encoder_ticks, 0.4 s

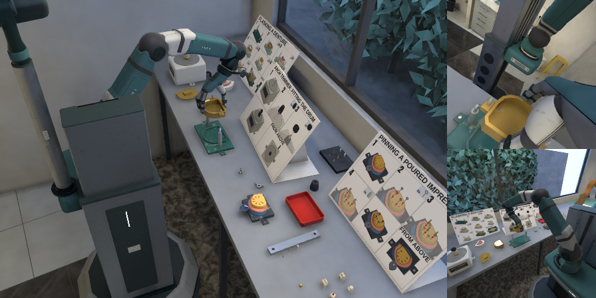R joints 78 33 81 104 -163, 124 -431 962, -18 0 -98, 3 100 0, 74, tips 16 4 125, 21 93 126, 4 93 125. Torso joints 527. Base. Camera -1174 39 1940, 70 -28 -66, -36 -93 0
2940,2426,2965,3234,188,74,16,4,125,21,93,126,4,93,125,527,0,0,2048

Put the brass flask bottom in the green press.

2940,2430,2974,3220,189,59,17,41,120,20,68,125,5,79,124,528,0,0,2048
